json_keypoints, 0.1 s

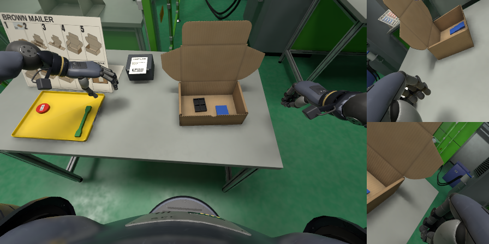R 496 -332 936, 24 5 -97, 94 23 25, 0, tips 14 45 123, 20 52 125, 4 50 125, -13 51 121, -28 53 109. L 516 320 935, 6 -11 -99, -50 85 -13, 62, tips 15 -8 124, 21 -85 126, 4 -86 125, -12 -86 122, -27 -88 109. Camera 118 4 1387, 52 3 -85, 6 -100 0
{"right": {"points": [467.1, -338.0, 1052.4, 486.7, -334.2, 933.7, 505.5, -329.6, 938.6], "thumb": [13.9, 44.6, 123.2], "index": [20.5, 52.0, 125.4], "middle": [4.0, 50.3, 124.6], "ring": [-12.6, 51.1, 121.5], "little": [-27.5, 53.2, 109.3]}, "left": {"points": [508.1, 333.5, 1054.2, 494.9, 355.4, 929.9, 536.4, 285.2, 940.3], "thumb": [14.7, -8.1, 124.4], "index": [20.6, -84.9, 125.6], "middle": [3.9, -85.6, 125.4], "ring": [-12.5, -85.5, 121.9], "little": [-27.5, -88.1, 109.2]}}

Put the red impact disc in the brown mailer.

{"right": {"points": [467.2, -338.1, 1052.3, 486.8, -334.4, 933.6, 505.6, -329.8, 938.5], "thumb": [17.0, 58.6, 117.4], "index": [19.8, 43.2, 121.8], "middle": [4.3, 47.4, 123.2], "ring": [-12.6, 51.4, 121.5], "little": [-27.5, 53.5, 109.3]}, "left": {"points": [504.1, 383.9, 1050.0, 489.1, 404.8, 925.8, 536.2, 337.8, 936.2], "thumb": [14.5, -7.8, 124.4], "index": [20.5, -84.6, 125.6], "middle": [3.9, -85.8, 125.4], "ring": [-12.4, -85.6, 121.9], "little": [-27.4, -88.6, 109.2]}}
